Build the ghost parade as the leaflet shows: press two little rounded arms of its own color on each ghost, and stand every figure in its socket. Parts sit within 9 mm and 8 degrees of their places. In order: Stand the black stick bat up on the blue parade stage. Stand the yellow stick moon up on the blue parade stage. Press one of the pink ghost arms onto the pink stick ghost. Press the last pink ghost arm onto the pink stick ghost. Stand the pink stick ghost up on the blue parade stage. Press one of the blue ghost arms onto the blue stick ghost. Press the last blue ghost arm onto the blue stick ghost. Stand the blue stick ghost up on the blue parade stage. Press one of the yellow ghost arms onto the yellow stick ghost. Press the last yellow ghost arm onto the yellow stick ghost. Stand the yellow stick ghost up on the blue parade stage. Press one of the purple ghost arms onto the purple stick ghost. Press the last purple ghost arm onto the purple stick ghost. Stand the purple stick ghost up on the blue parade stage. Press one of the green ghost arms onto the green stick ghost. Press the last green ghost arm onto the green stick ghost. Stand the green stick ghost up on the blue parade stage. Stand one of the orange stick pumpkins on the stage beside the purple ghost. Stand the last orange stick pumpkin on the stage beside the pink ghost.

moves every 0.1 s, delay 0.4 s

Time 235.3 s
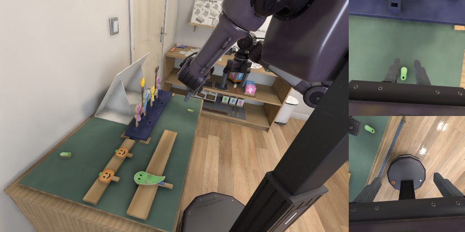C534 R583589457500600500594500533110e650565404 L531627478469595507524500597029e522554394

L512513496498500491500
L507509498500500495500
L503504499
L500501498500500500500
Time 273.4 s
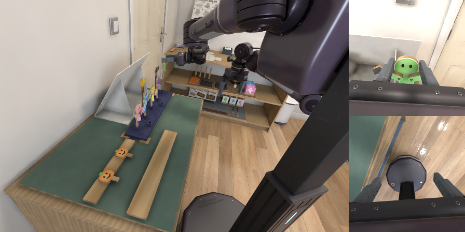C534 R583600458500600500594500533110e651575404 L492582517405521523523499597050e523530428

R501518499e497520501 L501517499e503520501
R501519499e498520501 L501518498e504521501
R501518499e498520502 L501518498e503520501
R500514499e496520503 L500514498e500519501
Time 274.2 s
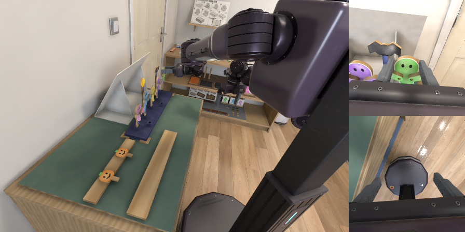C534 R584618457500600500594500533110e651593404 L492600517405521523523499597050e523548428

hold
L501500499
L501501499
L501502498
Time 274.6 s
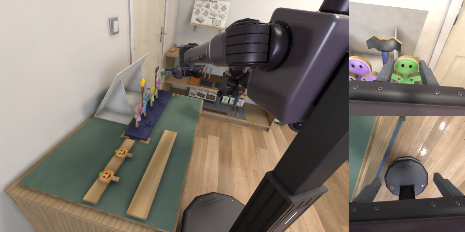C534 R583620457500600500594500533110e650597404 L491601517405521523523499597050e521551428

L501503498499500501500
L500503498
L500503498500500500500
L500503499
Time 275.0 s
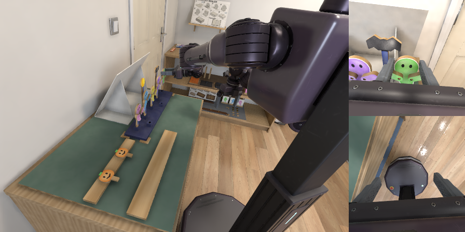C534 R583620457500600500594500533110e650596404 L491602517405521523523499597050e522551428

L501503499
L502503499
L501503498
L501503498
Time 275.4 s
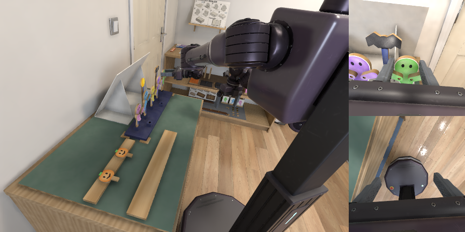C534 R583620457500600500594500533110e650596404 L491604517405520522523500597050e523551429

L500504498
L500504498
L500504498
L501503498
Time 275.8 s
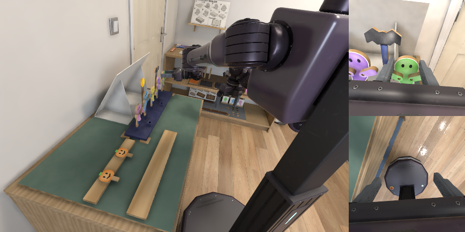C534 R583620457500600500594500533110e650596404 L492606517405520522523500597050e525552429

L501502498
L501502498
L501502498
L501502498
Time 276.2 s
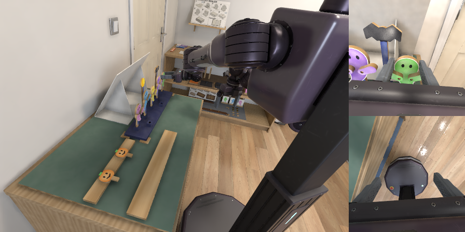C534 R583620457500600500594500533110e650596404 L491608517405520523523500597050e527553429

L500502498
L500503498
L500499499500500500500
hold
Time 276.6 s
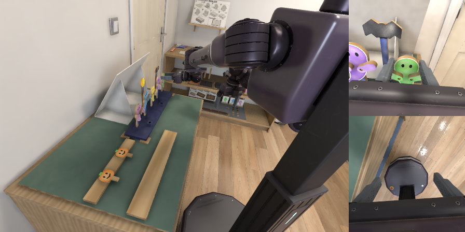C534 R583620457500600500594500533110e650596404 L492609517405520522523500597050e528553429

hold
hold
hold
hold
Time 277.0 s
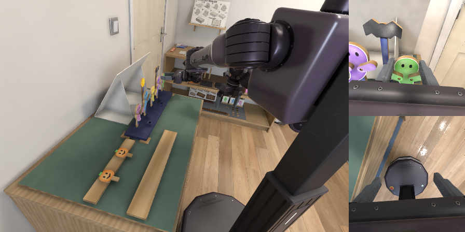C534 R584620457500600500594500533110e650596404 L491609517404519522523500597050e529554429

L501499498500500499515
L501499498500500499512
hold
hold
hold
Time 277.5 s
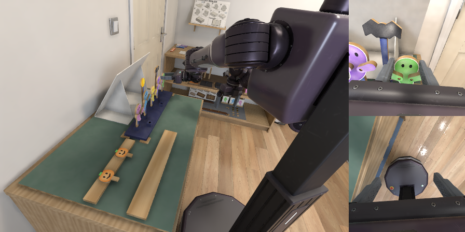C534 R583620457500600500594500533110e650596404 L491609517404519522523500597050e528554429

hold
hold
hold
hold
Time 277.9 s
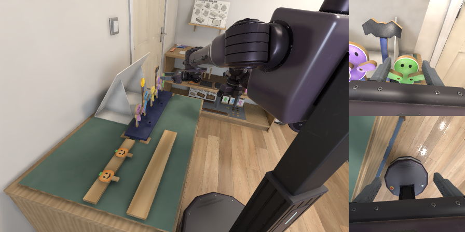C534 R583620457500600500594500533110e650596404 L492609517405520522523500597062e528553429

L505497497
L511496496
L516495495
L518495495
L518495495
L516495495
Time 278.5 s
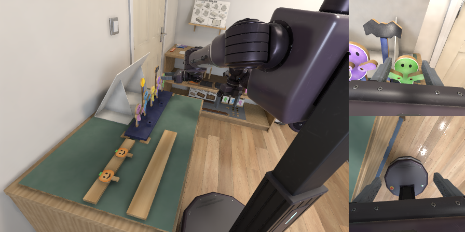C534 R583620457500600500594500533110e650596404 L493609517405520522523500597062e528553429

L510496496
L505498497
hold
hold
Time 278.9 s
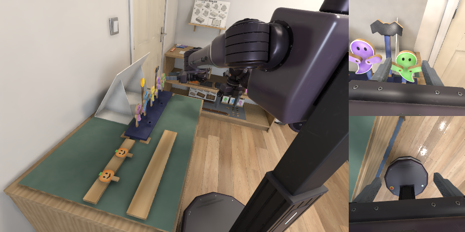C534 R583620457500600500594500533110e650596404 L500607515405520523523500597062e527554428

hold
R501498499 L501497499
R501493499e498493501 L501492499e505492502
R500485499e498485501 L500485498e505485502
R500479499e498480501 L500478498e503480501
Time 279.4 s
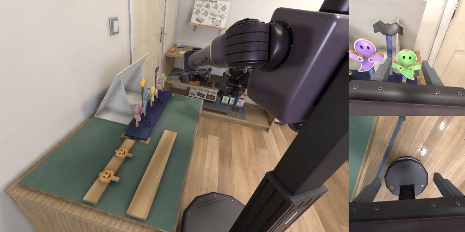C534 R583620457500600500594500533110e650596404 L502607514405520522523500597062e527555428

R501475499e497479502 L500474498e500478501
R500475499e497479502 L500474498e501478501
R500477499e497479502 L500476498e502479501
R501479499e498480501 L501478498e503480501
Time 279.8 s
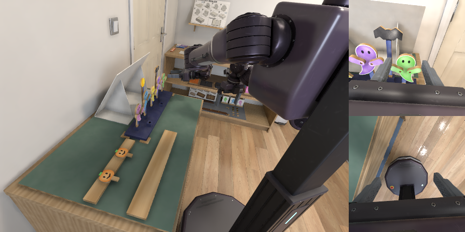C534 R583615458500600500594500533110e650593404 L502602514405520522523500597062e527551428

R501480499e498480501 L501480499e503480501
R500481499e498480501 L501480499e504480501
R500480499e498480501 L500479498e504479501
R501480499e498480501 L500479498e504479502
